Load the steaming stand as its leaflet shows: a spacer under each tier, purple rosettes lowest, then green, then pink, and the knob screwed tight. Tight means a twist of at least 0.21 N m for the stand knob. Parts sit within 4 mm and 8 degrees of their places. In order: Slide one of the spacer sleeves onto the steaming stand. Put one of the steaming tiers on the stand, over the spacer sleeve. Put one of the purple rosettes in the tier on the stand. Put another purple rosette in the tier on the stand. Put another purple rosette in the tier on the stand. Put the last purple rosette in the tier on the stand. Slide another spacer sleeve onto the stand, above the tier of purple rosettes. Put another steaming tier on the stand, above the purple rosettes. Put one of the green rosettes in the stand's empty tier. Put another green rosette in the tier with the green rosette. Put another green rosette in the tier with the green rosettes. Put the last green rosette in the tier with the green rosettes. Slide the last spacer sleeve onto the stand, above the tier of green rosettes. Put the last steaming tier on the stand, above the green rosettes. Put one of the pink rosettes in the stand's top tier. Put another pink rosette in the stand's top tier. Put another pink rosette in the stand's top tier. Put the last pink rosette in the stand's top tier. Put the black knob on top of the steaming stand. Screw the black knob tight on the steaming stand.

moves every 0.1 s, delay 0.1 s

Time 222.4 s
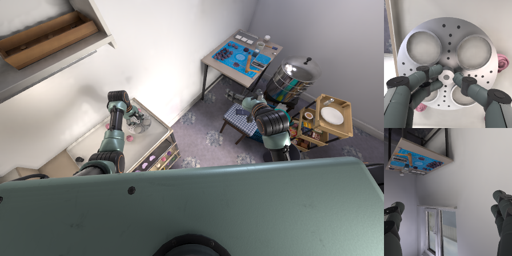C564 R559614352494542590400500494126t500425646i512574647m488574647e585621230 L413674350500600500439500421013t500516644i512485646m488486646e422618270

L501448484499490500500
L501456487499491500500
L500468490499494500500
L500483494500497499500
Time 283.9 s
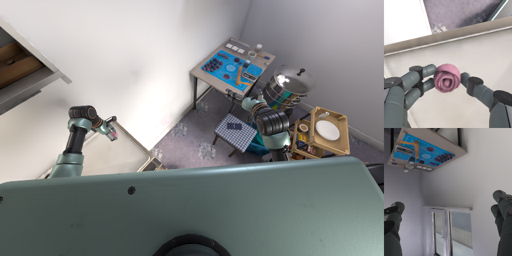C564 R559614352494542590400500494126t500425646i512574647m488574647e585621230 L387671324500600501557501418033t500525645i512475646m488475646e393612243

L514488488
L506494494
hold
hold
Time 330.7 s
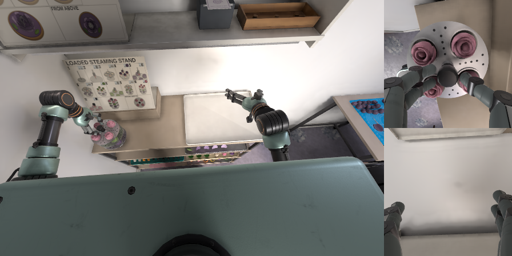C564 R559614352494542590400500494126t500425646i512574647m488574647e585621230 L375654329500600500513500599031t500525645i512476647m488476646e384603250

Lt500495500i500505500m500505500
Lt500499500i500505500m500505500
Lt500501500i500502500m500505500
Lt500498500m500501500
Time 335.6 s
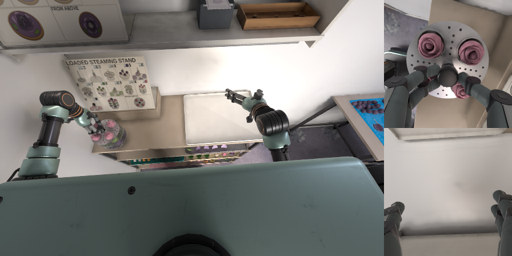C564 R559614352494542590400500494126t500425646i512574647m488574647e585621230 L375655329500600500476500597026t500523646i512480647m488481646e384603250

Lt500506499i500494500
Lt500503499
Lt500501500
hold
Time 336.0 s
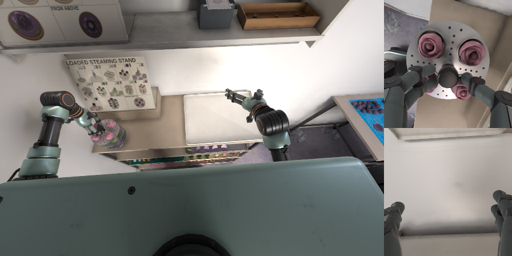C564 R559614352494542590400500494126t500425646i512574647m488574647e585621230 L375655329500600500475500597038t500529645i512473647m488474646e384603250

hold
L501498500
L501498499500494500500
L501498499500483500500
L500498499500469500500
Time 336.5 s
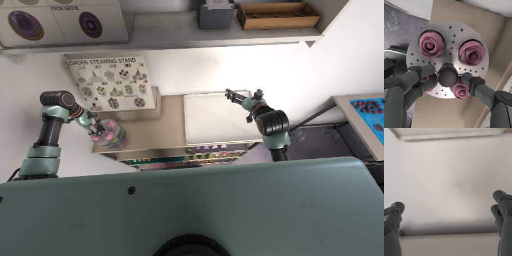C564 R559614352494542590400500494126t500425646i512574647m488574647e585621230 L375655329500600500465500594038t500529646i512473647m488473646e384603250

L500499499500455500500
L501499499500446500500
L501499499500443500500
L501499499500442500500
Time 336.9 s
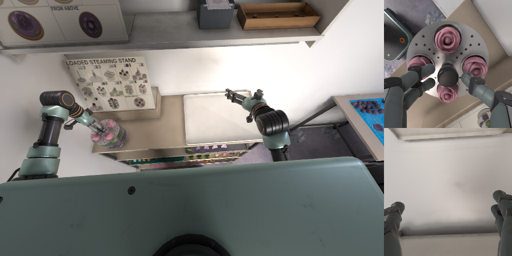C564 R559614352494542590400500494126t500425646i512574647m488574647e585621230 L375654329500600500413500550038t500529646i512473647m488473646e384603250

L500499499500441500500
L501499499500443500500
L501499499500442500500
L501499499500442500500
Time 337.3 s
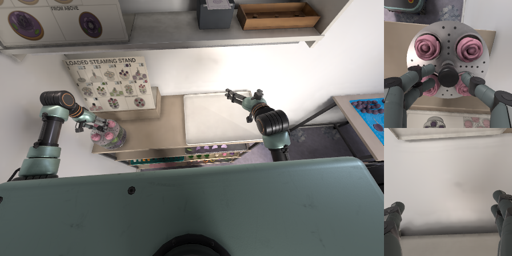C564 R559614352494542590400500494126t500425646i512574647m488574647e585621230 L375655329500600500402500480038t500529646i512473647m488473646e384603250

L500498499500443500500
L500498499500442500500
L501499498500443500500
L501499498500443500500
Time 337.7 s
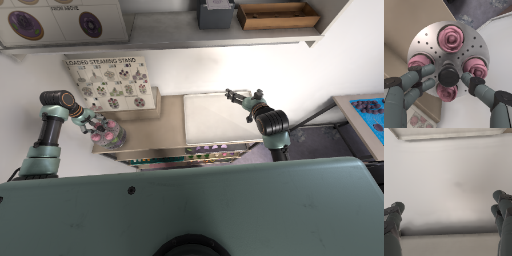C564 R559614352494542590400500494126t500425646i512574647m488574647e585621230 L374654329500600500447500415038t500529646i512473647m488473646e384603250

L501499499500443500500
L500499499500442500500
L501499499500442500500
L501499499500443500500
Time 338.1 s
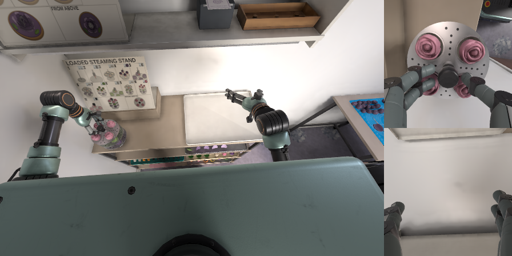C564 R559614352494542590400500494126t500425646i512574647m488574647e585621230 L375655329500600500535500406038t500529646i512473647m488473646e384603250

L501499499500443500500
L500499499500442500500
L500499499500443500500
L501498499500442500500
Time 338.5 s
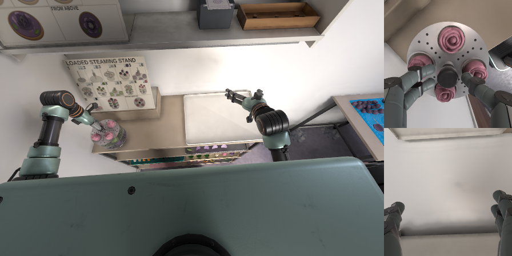C564 R559614352494542590400500494126t500425646i512574647m488574647e585621230 L374655329501600500592499461038t500529646i512473647m488473646e384603251

L501498499500442500500
L501499499500442501500
L501499498500442501500
L501499499500443500500
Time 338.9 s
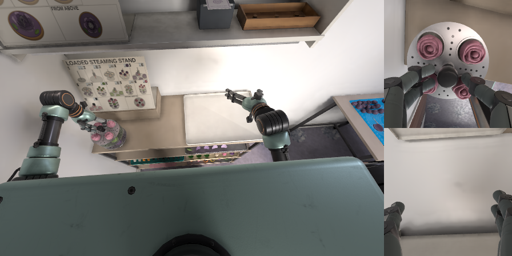C564 R559614352494542590400500494126t500425646i512574647m488574647e585621230 L375655329500600500591500541038t500529646i512473647m488473646e384603250

L500499499500443500500
L501499499500449500500
L501499499500459500500
L501499499500468500500
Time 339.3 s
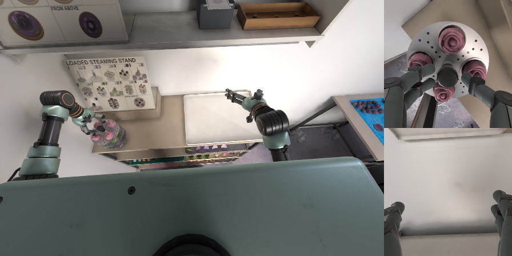C564 R559614352494542590400500494126t500425646i512574647m488574647e585621230 L375655329500600500543500590038t500529646i512473647m488473646e384603250

L500499499500471500500
L501499499500478500500
L501498499500489500500
hold
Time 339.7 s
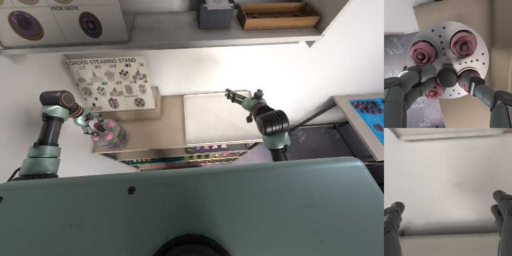C564 R559614352494542590400500494126t500425646i512574647m488574647e585621230 L375655329501600500514500599038t500529646i512473647m488473646e384603251

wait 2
Lt500494500i500505500m500504500
hold
Lt500494500i500505500m500504500
Lt500494500i500505500m500504500
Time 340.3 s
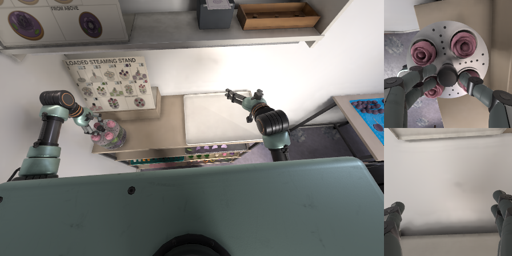C564 R559614352494542590400500494126t500425646i512574647m488574647e585621230 L375654329501600500514500599031t500524646i512476647m488476646e384603251

Lt500494500i500505500m500504500
Lt500499500i500505500m500504501
Li500501499m500504500
Li500500499m500505500
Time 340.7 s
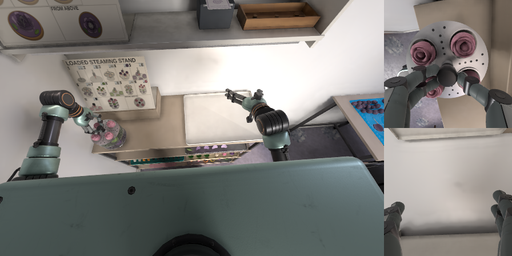C564 R559614352494542590400500494126t500425646i512574647m488574647e585621230 L375654329501600500514500599024t500522646i512480647m488481647e384603251

Lt500497499i500502499m500501499
Lt500488496i500509498m500506498
Lt500481493i500514496m500511496
Lt500481493i500514496m500512496
L500499498500505501500i500514495m500512495
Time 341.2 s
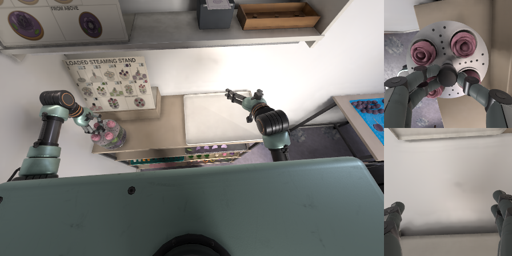C564 R559614352494542590400500494126t500425646i512574647m488574647e585621230 L375654329501600500514500599021t500520646i512481647m488482646e384603250

L500499498501516501500m500513495
L500499498501531500500t500482492i500515495
L500499499500545500500t500480491i500516494m500513495
L500499499500555500500t500478490i500517493m500515494
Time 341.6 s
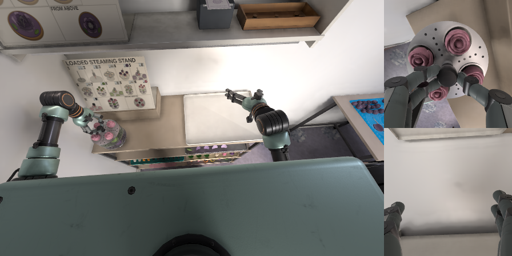C564 R559614352494542590400500494126t500425646i512574647m488574647e585621230 L375654329500600500552500586021t500520646i512481646m488483646e384603250

L500499499500557500500t500476489i500519493m500517494
L500499499500558500500
L500499499500557500500
L500499500500558500500
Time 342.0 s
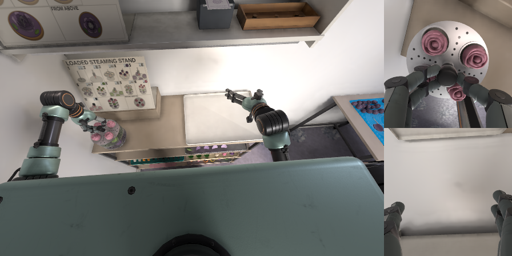C564 R559614352494542590400500494126t500425646i512574647m488574647e585621230 L375655329500600500598500522020t500519645i512481646m488483646e384603250

L500500500501557500500
L500500500501557500500
L500499500500557500500
L500500500500557500500
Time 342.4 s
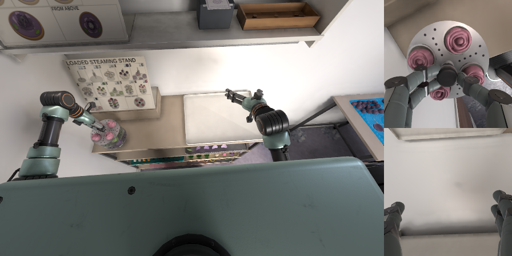C564 R559614353494542590400500494126t500425646i512574647m488574647e585621231 L374655329500600500583500444020t500519645i512481646m488483646e384603251

L501500500500558500500
L501500500500557500500
L501500500500557500500
L502500500500557499500
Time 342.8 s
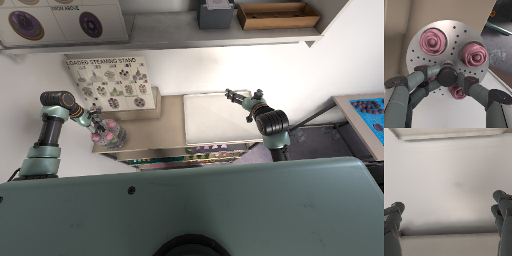C564 R559614353494542590400500494126t500425646i512574647m488574647e585621231 L374655329500600500526500403020t500520645i512482646m488483646e384603251

L502500500500557499500
L502500500500557500500
L502500500500557500500
L502500500500557500500
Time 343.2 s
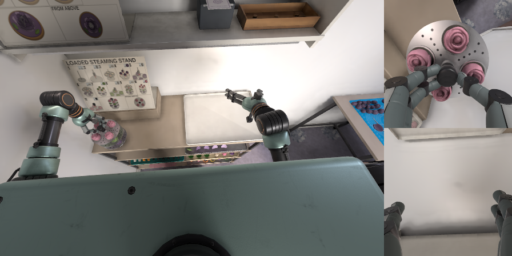C564 R559614353494542590400500494126t500425646i512574647m488574647e585621230 L374655329500600500439500421020t500520645i512482646m488483646e384603251

L503500500500557500500
L503500499500558500500
L503500499500557500500
L502500499500557500500
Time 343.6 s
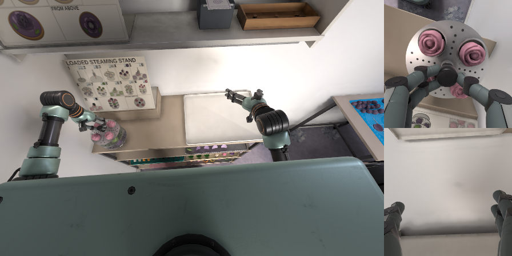C564 R559614352494542590400500494126t500425646i512574647m488574647e585621230 L374655329500600500401500489020t500520645i512482646m488483646e384603250

L502500499500558500500
L502500498500558500500
L502500498500557500500
L502500498500551500500
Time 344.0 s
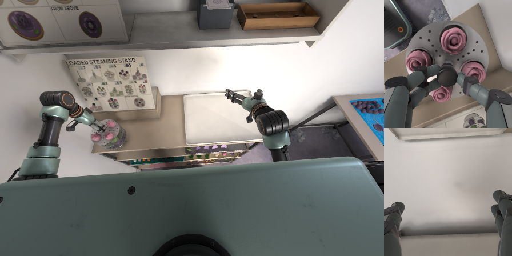C564 R559614352494542590400500494126t500425646i512574647m488574647e585621230 L374655329500600500424500564020t500520645i512482646m488483646e384603250

L502500498500541500500
L501500498500533500500
L501500498500529500500
L501500498500523500500
